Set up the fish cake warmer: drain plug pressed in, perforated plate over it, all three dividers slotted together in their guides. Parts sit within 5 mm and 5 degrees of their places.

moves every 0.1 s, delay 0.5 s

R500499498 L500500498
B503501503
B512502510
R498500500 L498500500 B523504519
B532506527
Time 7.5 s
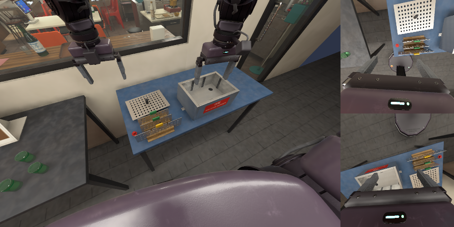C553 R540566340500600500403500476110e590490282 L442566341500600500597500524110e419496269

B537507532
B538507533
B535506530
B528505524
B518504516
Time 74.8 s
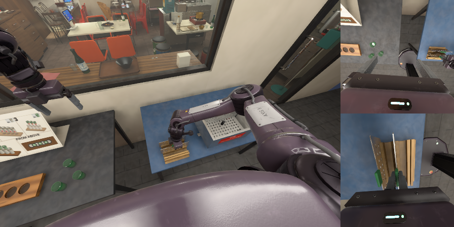C553 R510683321500600500528500404008e570570318 L393589322500600500597500524110e390504247

R500461499e503477503
R501463500
R502466501500499500500
R507473503500495500500
R515481506500491500500
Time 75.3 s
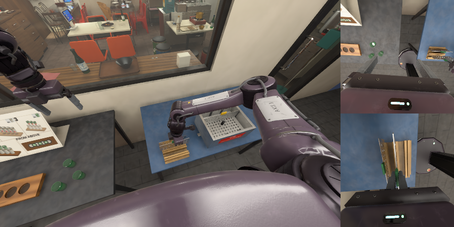C553 R510665321500600500528500404008e575562319 L393589322500600500597500524110e390504248

R520489509500488500500
R522495511500486500500
R523497512500485500500
R523497512500485500500
R523496511500485500500
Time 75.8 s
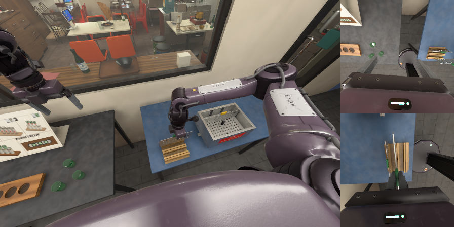C553 R513647323500600500535500406008e581550319 L393589322500600500597500524110e391504248

R523495511501485500500
R524496510501485500500e513492492
R524496510500485500500
R523496511500486500500
R523497511500486500500
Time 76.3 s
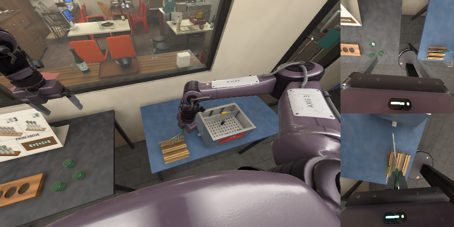C553 R524645329500600499558500418008e589548315 L393589322500600500597500524110e390504247

R521497512500485500500
R521497511500485500500
R522497511501485500500
R523497511501485500500
R523496511500485500500
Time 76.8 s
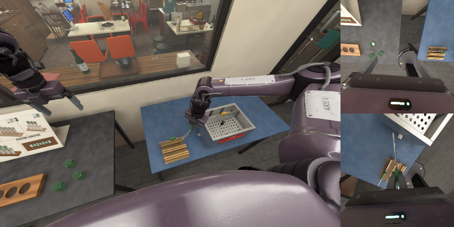C553 R538645336500600500580500440008e599545308 L393590322500600500597500524110e390504248

R523496510500485500500
R523497511501485499500
R522497511501485499500
R522496511500486500500
R523495511500486500500e502495497
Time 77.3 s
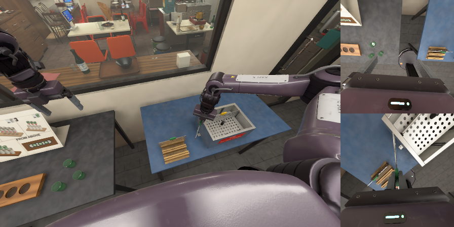C553 R549644342500600500593500464008e604544304 L393590322500600500597500524110e390504248

R523495511500485500500
R522495511500485500500
R522496510500485500500
R522496510501485500500
R524496511501487500500
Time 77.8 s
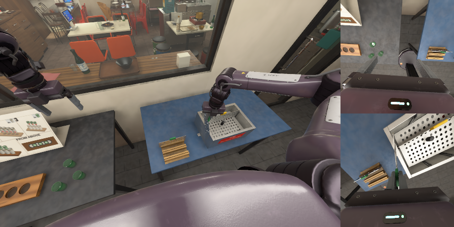C553 R563642349500600500600500494008e609542300 L393589322500600500597500524110e390504247

R526496511500490499500
R530497510500494499500
R532498509
R527502507
R519505505
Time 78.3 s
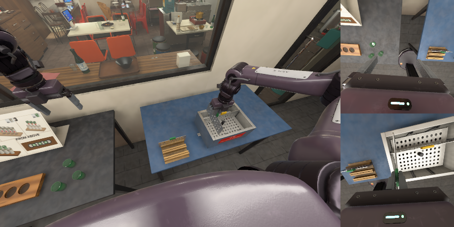C553 R574640356500600500598500520008e610541298 L393589322500600500597500524110e390504247

R509508502
R501510499
R499506498
hold
hold
